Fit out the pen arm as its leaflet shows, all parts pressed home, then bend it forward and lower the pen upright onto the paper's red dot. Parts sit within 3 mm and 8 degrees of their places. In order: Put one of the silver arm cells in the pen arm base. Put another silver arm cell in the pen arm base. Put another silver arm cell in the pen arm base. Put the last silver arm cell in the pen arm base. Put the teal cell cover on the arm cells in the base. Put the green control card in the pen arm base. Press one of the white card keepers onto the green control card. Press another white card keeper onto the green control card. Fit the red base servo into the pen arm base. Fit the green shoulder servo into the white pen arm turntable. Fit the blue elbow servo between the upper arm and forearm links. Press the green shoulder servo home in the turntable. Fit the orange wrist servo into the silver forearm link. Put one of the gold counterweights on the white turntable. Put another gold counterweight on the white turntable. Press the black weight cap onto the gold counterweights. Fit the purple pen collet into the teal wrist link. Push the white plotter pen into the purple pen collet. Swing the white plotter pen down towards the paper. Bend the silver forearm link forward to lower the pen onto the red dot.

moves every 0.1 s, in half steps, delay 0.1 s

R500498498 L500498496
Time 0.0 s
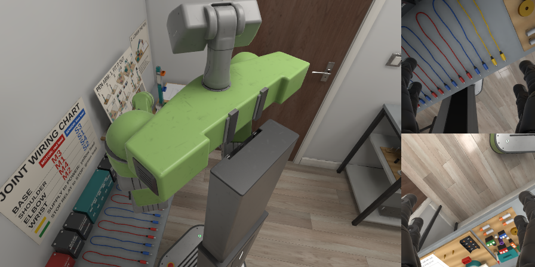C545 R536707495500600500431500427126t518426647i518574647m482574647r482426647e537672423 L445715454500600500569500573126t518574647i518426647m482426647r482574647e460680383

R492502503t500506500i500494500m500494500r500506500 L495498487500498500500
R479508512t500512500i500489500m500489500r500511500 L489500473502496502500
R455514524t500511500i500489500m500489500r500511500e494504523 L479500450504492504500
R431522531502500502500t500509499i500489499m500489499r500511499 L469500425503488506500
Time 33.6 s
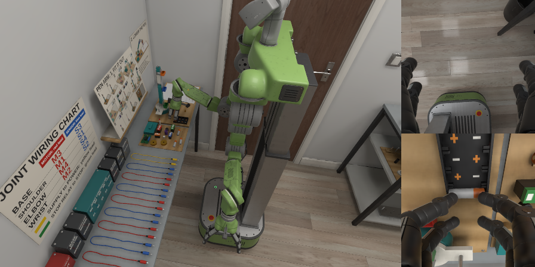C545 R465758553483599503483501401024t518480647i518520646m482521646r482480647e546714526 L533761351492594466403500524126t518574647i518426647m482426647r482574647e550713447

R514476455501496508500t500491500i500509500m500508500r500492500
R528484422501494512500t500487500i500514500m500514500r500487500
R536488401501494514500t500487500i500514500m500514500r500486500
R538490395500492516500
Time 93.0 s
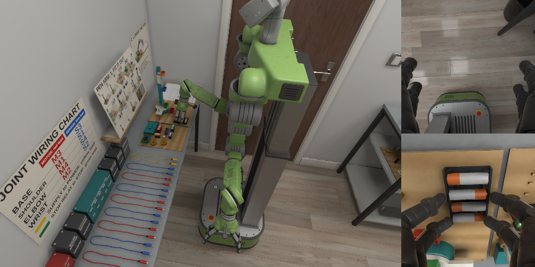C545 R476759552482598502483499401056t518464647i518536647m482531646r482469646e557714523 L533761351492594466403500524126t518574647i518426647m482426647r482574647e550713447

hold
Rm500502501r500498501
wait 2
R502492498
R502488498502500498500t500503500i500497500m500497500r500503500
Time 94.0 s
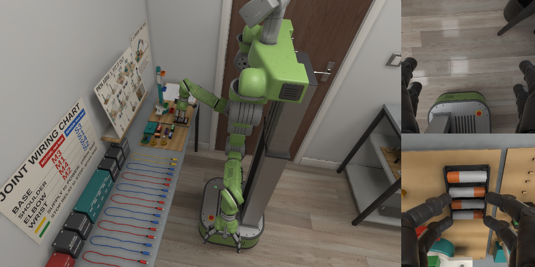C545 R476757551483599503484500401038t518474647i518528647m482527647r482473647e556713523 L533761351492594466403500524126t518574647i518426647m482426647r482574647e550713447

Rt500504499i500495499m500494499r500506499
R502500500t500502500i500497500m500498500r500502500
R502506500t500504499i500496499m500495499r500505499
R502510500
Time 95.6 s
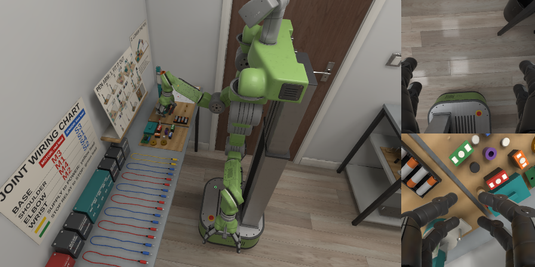C545 R452740539487599503423492437025t518479647i518521647m482520646r482480647e532707526 L533761351492594466403501524126t518574647i518426647m482426647r482574647e550713447

R429508467490576499500
R434522471490576499500
R440532476492572499500
R448538479492566501500
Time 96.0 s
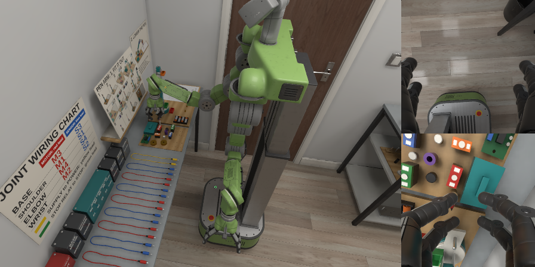C545 R437743533491600502401492488025t518479647i518521647m482520646r482480647e517703525 L533761351492594466403500524126t518574647i518426647m482426647r482574647e550713447

R465538487494544501500
R483534492496524502500
R496522498
hold
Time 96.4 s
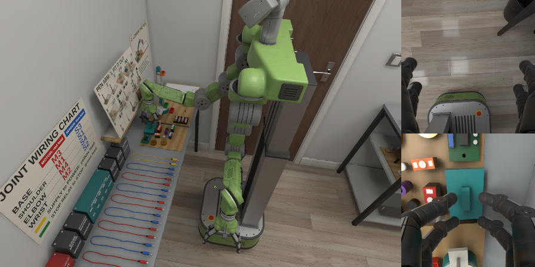C545 R430750530493600501402493516025t518479647i518521647m482520646r482480647e510700524 L533761351492594466403500524126t518574647i518426647m482426647r482574647e550713447

hold
hold
hold
hold
R502508500500500496500
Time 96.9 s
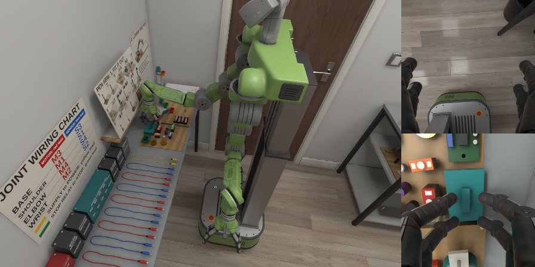C545 R430751530492600501402492516025t518479647i518521647m482520646r482480647e511700524 L533761351492594466403500524126t518574647i518426647m482426647r482574647e550713447

R502518502501500492500
R500526502499500490500
R500532502499500490500
R502530502499500494500
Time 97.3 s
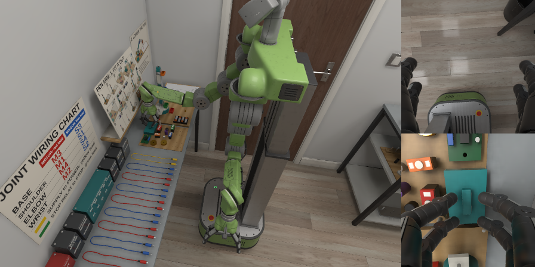C545 R430754530497600501401497516025t518479647i518521647m482520646r482480647e509699524 L533761351492594466403500524126t518574647i518426647m482426647r482574647e550713447

R502524500t500504500i500497500m500498501r500503500
R502514500500500500500t500506500i500494500m500496501r500505500
Rt500506500r500505500
Rt500506500i500494500m500494500r500506500
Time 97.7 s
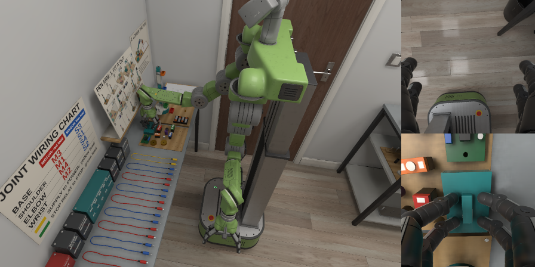C545 R430759530500600500401500516021t518482647i518519647m482519647r482482647e507698525 L533761351492594466403500524126t518574647i518426647m482426647r482574647e550713447

R502502500t500506500i500494500m500494500r500506500
Rt500507500i500494500m500494500r500506500
R502500500t500507499i500499499m500498499r500503499
R505488494t500508496i500489495m500489495r500510495
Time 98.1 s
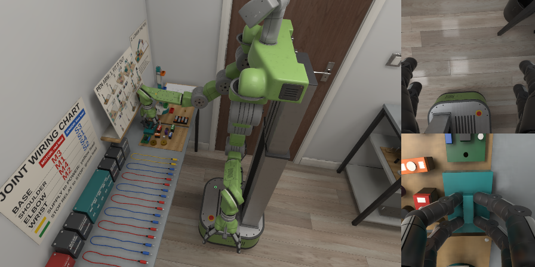C545 R430759530500600500401500516012t518487648i518515647m482514647r482487647e507698525 L533761351492594466403500524126t518574647i518426647m482426647r482574647e550713447

R509470487t500514493i500479490m500479490r500520490
R515444469t500518490i500470484m500472485r500526486
R526426456
R538412465502496504500i500472486
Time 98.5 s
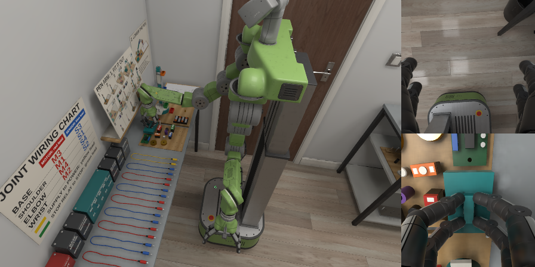C545 R431754527500600501401500516008t518489647i518513647m482513646r482488646e508699523 L533761351492594466403501524126t518574647i518426647m482426647r482574647e550713447

R548406485503492508500i500473486m500474487
R553406511503488512500
R555410532502484516500e553492509 Le500502500
R558412542504482517500e561476514 Le500504500
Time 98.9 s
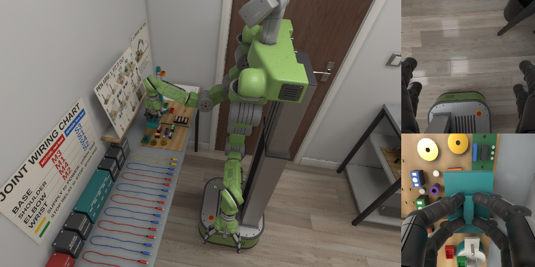C545 R438737523494600502401494512008t518489647i518513646m482512646r482488646e516701521 L533761351492594466403501524126t518574647i518426647m482426647r482574647e550713447

R560416546505480515500e565464512 Le500504500
R559432550505464513500e567464515 Le500504500
R557454554507448509500e565466516 Le500504498
R547486553508434503500
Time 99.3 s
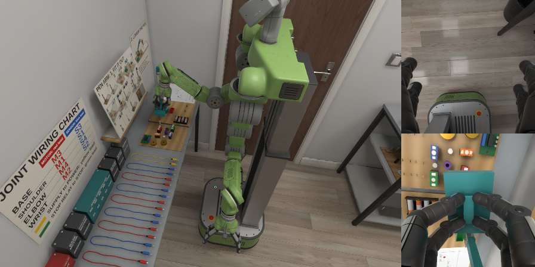C545 R450719531481598503402481498008t518489647i518513646m482512646r482488646e530696524 L533761351492594466403500524126t518574647i518426647m482426647r482574647e550714447

R536514548508428497500
R526536543509426491500
R520544538509426491500
R519548536507426491500
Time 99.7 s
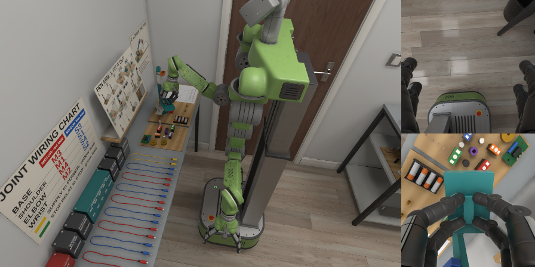C545 R459719542481598497418482446008t518489647i518513646m482512646r482488646e538693527 L533761351492594466403500524126t518574647i518426647m482426647r482574647e550714447

R519550534507428491500
R523554532509428491500
R527558531509430491500
R534560523507446493500
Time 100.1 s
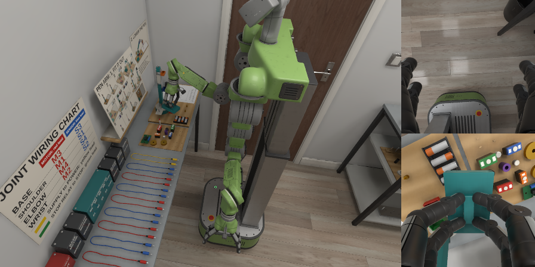C545 R463730549490599494456490411008t518489647i518513646m482512646r482488646e539692529 L533761351492594466403500524126t518574647i518426647m482426647r482574647e550714447

R539562514505464494500
R544562504504482498500
R546560499502492500500
R540548498
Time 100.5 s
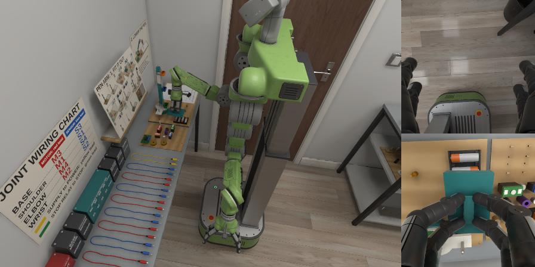C545 R471744553496600496483495402008t518489647i518513646m482512646r482488646e544696528 L533761351492594466403501524126t518574647i518426647m482426647r482574647e550714447

R532534497
R518518498
hold
R500500500
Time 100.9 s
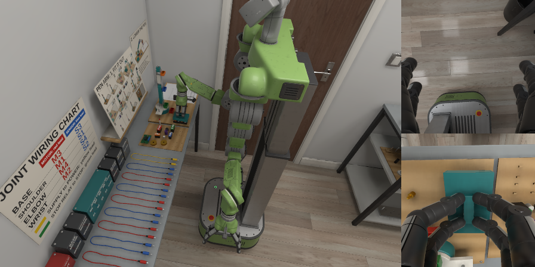C545 R478751552496600496485495401008t518489647i518513646m482512646r482488646e551700525 L533761351492594466403500524126t518574647i518426647m482426647r482574647e550714447

hold
hold
R500502500500498500500
R500506502500496500500
R502508500
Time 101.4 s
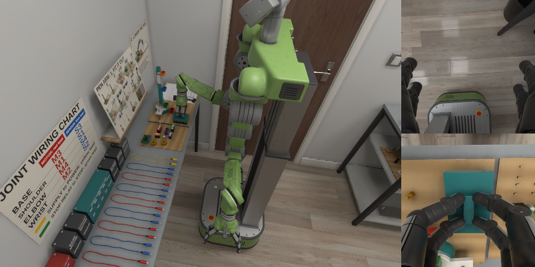C545 R478752552496600496485495401008t518489647i518513646m482512646r482488646e551700525 L533761351492594466403500524126t518574647i518426647m482426647r482574647e550714447

R502506500
R500504498
R498502498
R498502498502500498500
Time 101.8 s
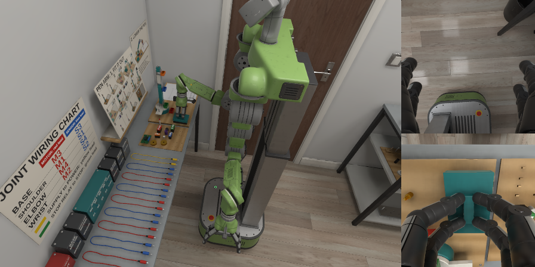C545 R477754552496600496486495401008t518489647i518513646m482512646r482488646e551700525 L533761351492594466403500524126t518574647i518426647m482426647r482574647e550714447

R498504498504500496500
R498508496507500495500
R500510498507500495500
R500510500504500496500
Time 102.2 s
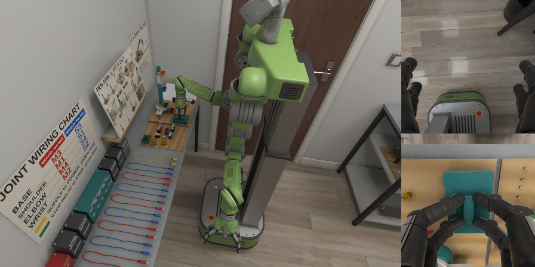C545 R477755551498600498486498401008t518489647i518513646m482512646r482488646e550700525 L533761351492594466403500524126t518574647i518426647m482426647r482574647e550714447

R502510500
R502512500
R502512500
hold
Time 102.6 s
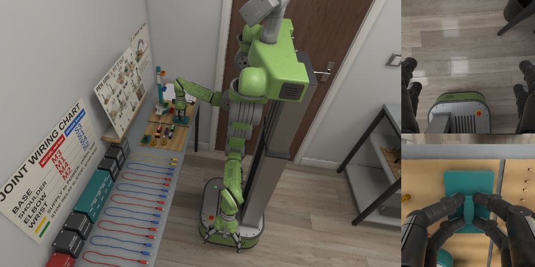C545 R477757552500600500486500401008t519489647i518513646m482512646r482488646e549701525 L533761351492594466403500524126t518574647i518426647m482426647r482574647e550714447

R502506500
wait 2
R502504500
R502500500t500513494i500479491m500480491r500519491
Rt500505498i500493498m500493498r500507498
Rt500499500i500501500m500501500r500499500
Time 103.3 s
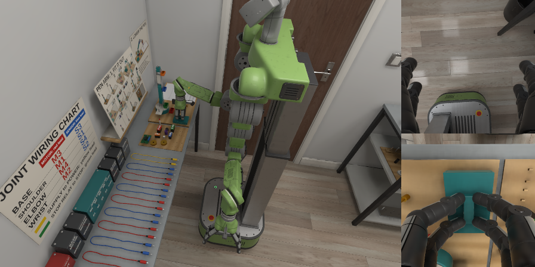C545 R477757551500600500486500401008t519489646i518513646m482512646r482489646e549701525 L533761351492594466403500524126t518574647i518426647m482426647r482574647e550714447

Rt500499500i500501500m500501500r500499500
Rt500498500i500501500m500502500r500498500
Rt500498500i500502500m500502500r500498500
Rt500494500i500506500m500505500r500495500
Rt500492500i500507500m500507500r500494500
Rt500492500i500508500m500508500
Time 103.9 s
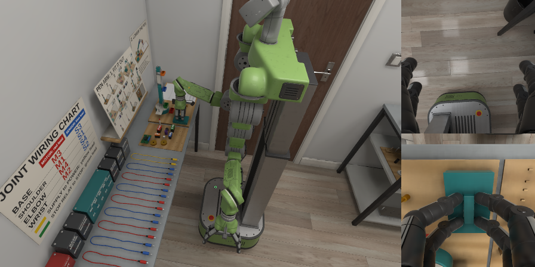C545 R477757551500600500486500401014t519486647i518516646m482516647r482485647e549701525 L533761351492594466403500524126t518574647i518426647m482426647r482574647e550714447

Rt500493500i500506500m500507500r500497500
R500498498i500505500
R499488494t500499500i500501500m500501500
R491476485r500501500
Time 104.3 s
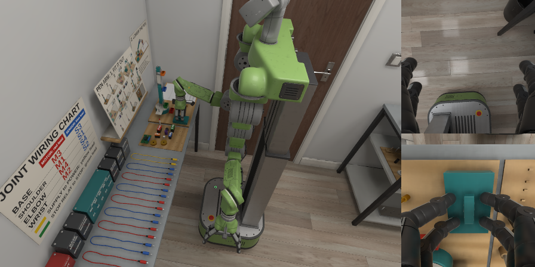C545 R477757551500600500486500401031t519477647i518524646m482523646r482480646e549701525 L533761351492594466403500524126t518574647i518426647m482426647r482574647e550714447

R476474459501500506500r500499500
R460480432501500510500t500499500i500500501m500501500r500497500
R448486417501500512500i500501500r500495500
R436488415501502512500i500501500
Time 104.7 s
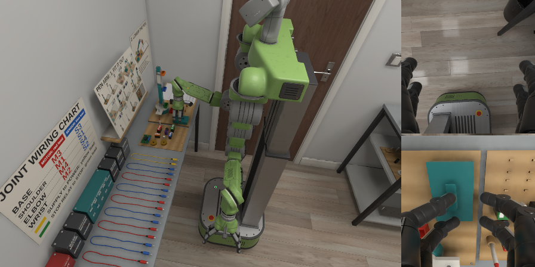C545 R473753546497600501486501401030t519477647i518524646m482523646r482480646e548701524 L533761351492594466403500524126t518574647i518426647m482426647r482574647e550714447

R427492421501502514500
R419494428501500514500
R412496435500500516500
R409496443500500516500
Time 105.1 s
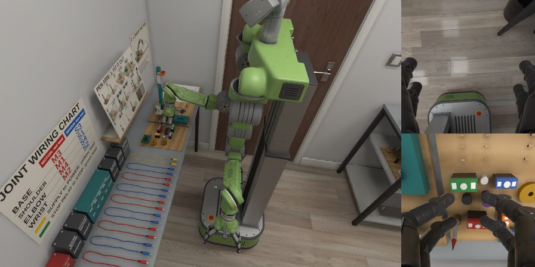C545 R457752527488599503485501401032t519476647i518524647m482524646r482476646e540701522 L533761351492594466403500524126t518574647i518426647m482426647r482574647e550714447

R409498445500502516500
R409498445500502516500
R411496445500500516500
R419496450500500516500
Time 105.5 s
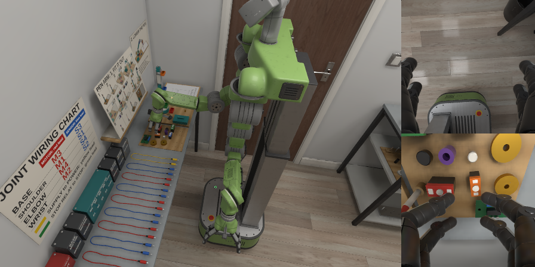C545 R437752515478598504484501401032t519476647i518524646m482524646r482476646e527700518 L533761351492594466403501524126t518574647i518426647m482426647r482574647e550714447

R437498462501500514500
R458502476501500510500
R481500490499500506500
R494498499
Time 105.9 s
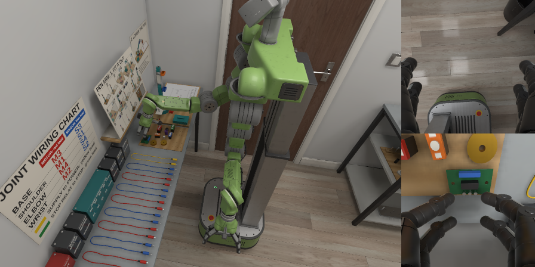C545 R423752507471595506484501401032t519476647i518525646m482524646r482476646e517697515 L533761351492594466403501524126t518574647i518426647m482426647r482574647e550714447

hold
hold
hold
hold
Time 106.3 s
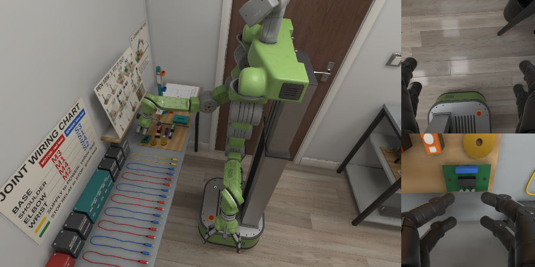C545 R422752507469595505484500401032t519476647i518525646m482524646r482476646e517697514 L533761351492594466403500524126t518574647i518426647m482426647r482574647e550714447

hold
R502498502
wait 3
R502508500e498512500 Le500514498
R502520500
R504530500
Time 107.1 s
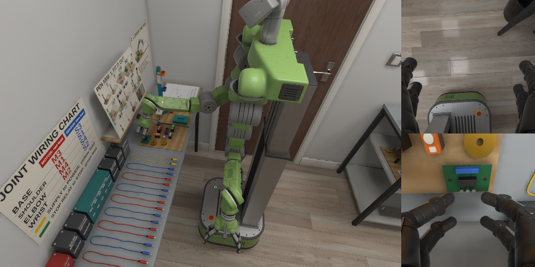C545 R422752507469595505484500401032t519476647i518525646m482524646r482476646e517698515 L533761351492594466403500524126t518574647i518426647m482426647r482574647e550715447

R502530502
R502532502
R502524502
R502512500
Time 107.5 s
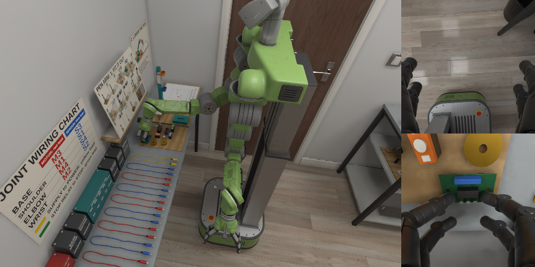C545 R422759507470595505484500401032t519476647i518525646m482524646r482476646e517700515 L533761351492594466403500524126t518574647i518426647m482426647r482574647e550716447

hold
hold
Rt500503500i500498500m500498500r500503500
Rt500505500i500492500m500492500r500508500
Rt500505500i500490500m500490500r500506500
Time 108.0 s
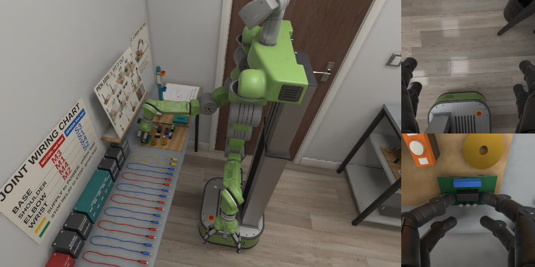C545 R422760507469595505484500401030t519477647i518524646m482524646r482477646e517700515 L533761351492594466403500524126t518574647i518426647m482426647r482574647e550716447

Rt500500499i500496500m500495500r500505500
Rt500502500i500499500
Rt500508497i500492497m500493497r500508497
Rt500515495i500484493m500485493r500516493
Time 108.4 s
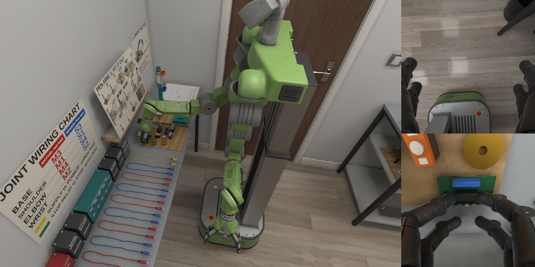C545 R422760507469595505484500401025t519478647i518520647m482517646r482483646e517700515 L533761351492594466403500524126t518574647i518426647m482426647r482574647e550716447

Rt500518493i500477490m500479490r500521490
R504498500m500485493r500515493
R506484503i500477491m500490496r500510496
R511468507
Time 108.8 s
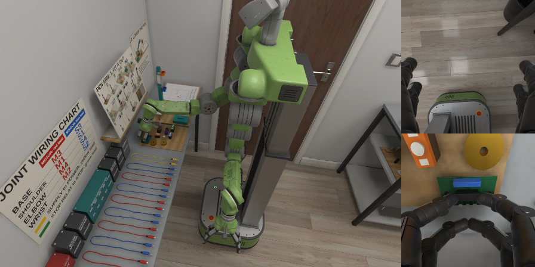C545 R422760507470595505484500401022t519480646i518519646m482506641r482494641e518700515 L533761351492594466403501524126t518574647i518426647m482426647r482574647e550716447

R534460523t500512496i500484494m500497499r500504499
R562462542t500510497i500486495m500499500r500501500
R581464554t500512496i500483494m500496498r500504498
R587466559t500514495i500481493m500493497r500506497
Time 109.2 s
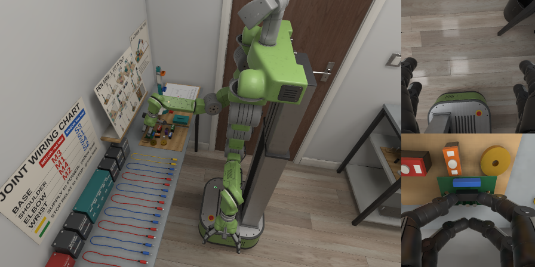C545 R431753513469595505484500401023t519480646i518519646m482507643r482494643e525702517 L533761351492594466403501524126t518574647i518426647m482426647r482574647e550716447

R584470563t500516494i500479492m500491496r500509496
R582474566t500517493i500477490m500489495r500510495
R577480574m500490495
R575488580
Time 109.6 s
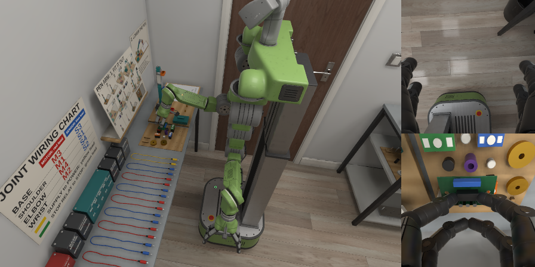C545 R448747526469595505484500401022t519481646i518519646m482505642r482494642e541705521 L533761351492594466403501524126t518574647i518426647m482426647r482574647e550716447

R570496587
R563502593
R559506594
R557506596502502498500
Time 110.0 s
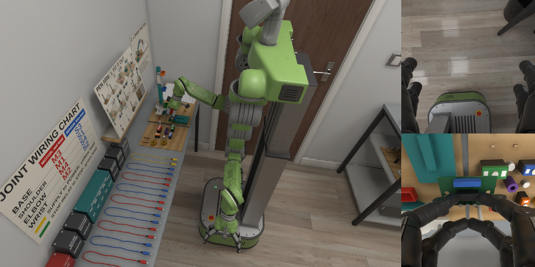C545 R462746543469595504484499401022t519481646i518519646m482505642r482494642e553706523 L533761351492594466403500524126t518574647i518426647m482426647r482574647e550716447

R557506594
R557506594
R559508594
R555510594
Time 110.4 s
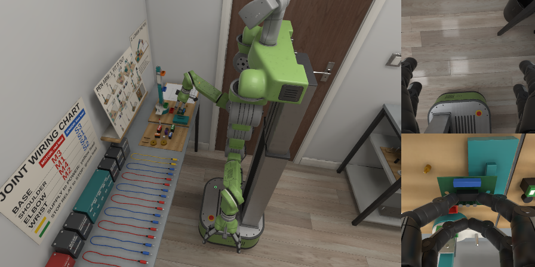C545 R473747560469595505484500401022t519481646i518519646m482505642r482494642e558706523 L533761351492594466403500524126t518574647i518426647m482426647r482574647e550716447

R540518586
R521526576
R502528557
R494524538
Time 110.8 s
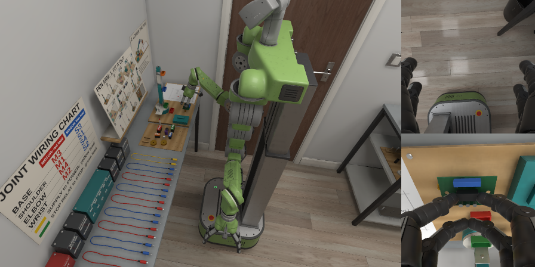C545 R482751580469595505483500401022t519481646i518519646m482505642r482494642e557707525 L533761351492594466403500524126t518574647i518426647m482426647r482574647e550716447

R494514518
R497504506t500514495i500480492m500493497r500507497
Rt500509497i500487496m500500501r500501500
Rt500507498i500489497m500502501r500498501
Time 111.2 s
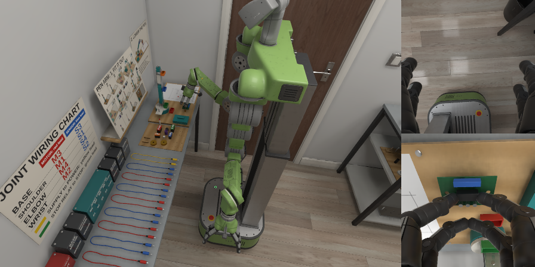C545 R480754583470595505483500401022t519481646i518519646m482506642r482494642e555707528 L533761351492594466403500524126t518574647i518426647m482426647r482574647e550716447

hold
hold
hold
R502500498
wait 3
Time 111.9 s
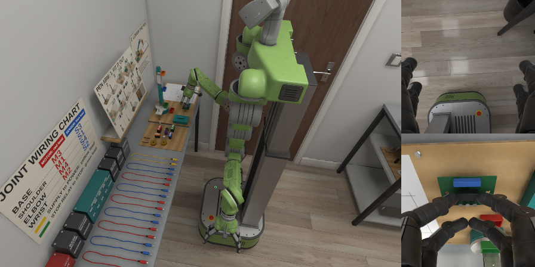C545 R481754583470595506483500401023t519480647i518519646m482508643r482492643e555707527 L533761351492594466403500524126t518574647i518426647m482426647r482574647e550716447

R500502498
R498506498500498500500
R496508498
R498508500
R500510500500500498500
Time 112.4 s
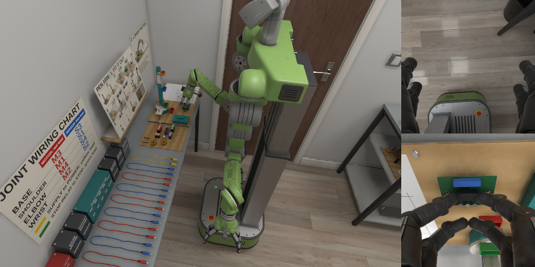C545 R480755583470595505484500401023t519480647i518519646m482508643r482492643e555708528 L533761351492594466403500524126t518574647i518426647m482426647r482574647e550716447

R502510500
R502508500
hold
hold
